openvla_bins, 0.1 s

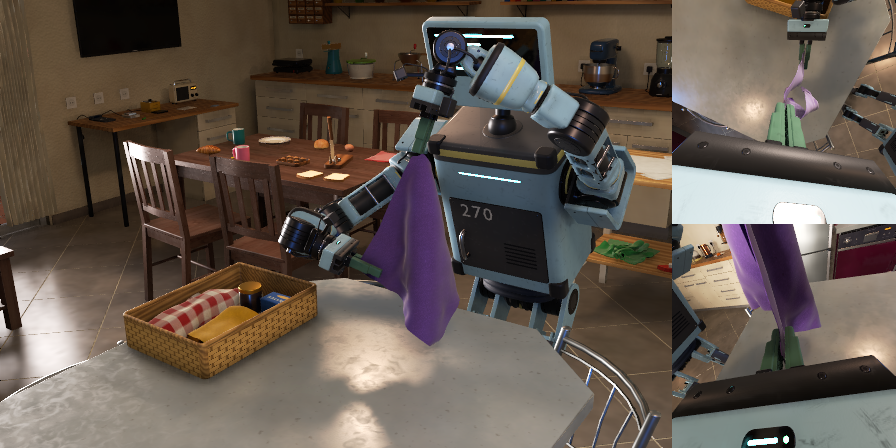R 93 105 1627, 89 39 -25, -38 31 -87, 5. L 173 -160 1503, -28 94 19, 50 -2 87, 1. Base. Camera 1685, -3 -95 -32

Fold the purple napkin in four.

128 128 128 128 128 128 1 128 128 128 128 128 128 0 128 128 128
